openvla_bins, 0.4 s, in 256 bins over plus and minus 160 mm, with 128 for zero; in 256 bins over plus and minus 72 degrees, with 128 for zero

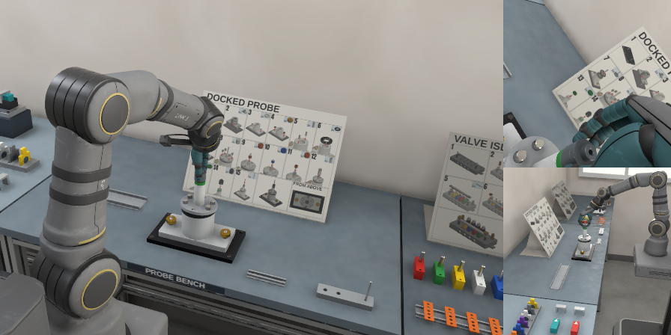R -121 15 1093, -9 88 47, 3 -47 88, 19, tips 13 23 104, 20 54 105, 5 56 105. Base. Camera 1592, 9 -87 -48

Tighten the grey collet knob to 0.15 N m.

127 128 128 124 173 153 13 128 128 128 128 127 128 128 127 127 128 128 128
